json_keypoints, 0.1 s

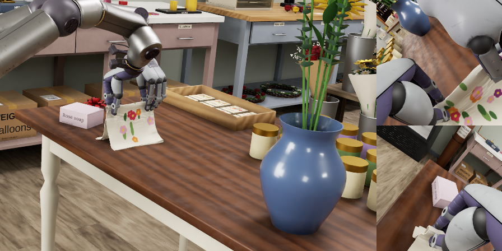R 539 66 107, -3 0 -100, -21 98 1, 0, tips 16 40 137, 23 55 138, 6 55 138, -12 53 134. L 665 98 105, 4 0 -100, -23 97 -1, 0, tips 16 -41 137, 23 -57 138, 6 -54 139, -12 -53 134. Camera -39 -1638 626, 42 86 -29, 91 -41 10
{"right": {"points": [542.5, 66.3, 226.5, 540.9, 56.6, 106.5, 536.7, 76.1, 106.6], "thumb": [15.5, 40.2, 137.1], "index": [22.7, 54.7, 138.0], "middle": [5.5, 55.4, 137.5], "ring": [-11.9, 52.7, 133.9]}, "left": {"points": [660.8, 98.0, 224.9, 663.1, 107.4, 104.8, 667.7, 88.0, 105.1], "thumb": [16.1, -40.5, 137.5], "index": [22.9, -56.6, 138.1], "middle": [5.5, -54.4, 139.0], "ring": [-11.9, -52.5, 133.8]}}

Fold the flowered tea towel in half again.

{"right": {"points": [536.0, 94.5, 252.5, 534.3, 84.9, 132.5, 530.1, 104.5, 132.6], "thumb": [20.5, 72.2, 123.2], "index": [20.7, 35.5, 129.9], "middle": [5.5, 48.1, 133.7], "ring": [-12.4, 53.1, 133.7]}, "left": {"points": [654.3, 126.2, 250.9, 656.5, 135.8, 130.9, 661.1, 116.3, 131.0], "thumb": [20.1, -72.8, 122.8], "index": [21.4, -38.3, 129.5], "middle": [5.5, -42.7, 132.6], "ring": [-12.4, -53.1, 133.8]}}
